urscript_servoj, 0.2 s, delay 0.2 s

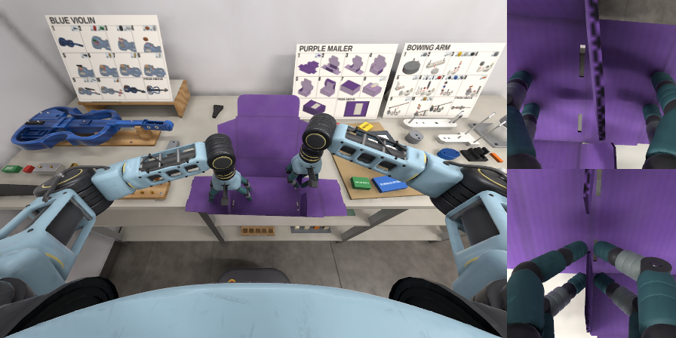R joints 63 46 -74 112 72 -94 -28, 425 -158 42, 0 0 -100, -1 100 0, 5, tips 19 -11 130, 19 10 129, -19 10 129, -19 -11 129. L joints 59 34 -77 113 64 -95 -13, 387 78 14, 1 0 -100, -3 100 0, 112, tips 18 65 131, 19 -65 131, -19 -64 131, -19 64 131. Torso joints 702. Base. Head 0 55. Camera 123 -2 541, 57 0 -82, 0 -100 0
servoj([1.1071, 0.8016, -1.2881, 1.9546, 1.2503, -1.6341, -0.4843]) # right
rq_move(244) # right
set_thumb([0.019, -0.011, 0.130]) # right
set_index([0.019, 0.010, 0.129]) # right
set_middle([-0.019, 0.010, 0.129]) # right
set_ring([-0.019, -0.011, 0.129]) # right
servoj([1.0275, 0.5924, -1.3397, 1.9689, 1.1219, -1.6554, -0.2352]) # left
rq_move(0) # left
set_thumb([0.018, 0.065, 0.131]) # left
set_index([0.019, -0.065, 0.131]) # left
set_middle([-0.019, -0.064, 0.131]) # left
set_ring([-0.019, 0.064, 0.131]) # left
set_torso([0.702])
set_base([0.000, 0.000, 0.0000])
set_head([0.0014, 0.9591])

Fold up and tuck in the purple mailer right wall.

servoj([1.0992, 0.8015, -1.2936, 1.9636, 1.2427, -1.6296, -0.4744]) # right
rq_move(255) # right
set_thumb([0.019, -0.007, 0.131]) # right
set_index([0.019, 0.007, 0.131]) # right
set_middle([-0.019, 0.007, 0.131]) # right
set_ring([-0.019, -0.014, 0.131]) # right
servoj([1.0116, 0.5966, -1.3491, 1.9558, 1.1069, -1.6387, -0.2220]) # left
rq_move(29) # left
set_thumb([0.020, 0.061, 0.133]) # left
set_index([0.019, -0.057, 0.134]) # left
set_middle([-0.019, -0.051, 0.135]) # left
set_ring([-0.019, 0.055, 0.134]) # left
set_torso([0.701])
set_base([0.000, 0.000, 0.0003])
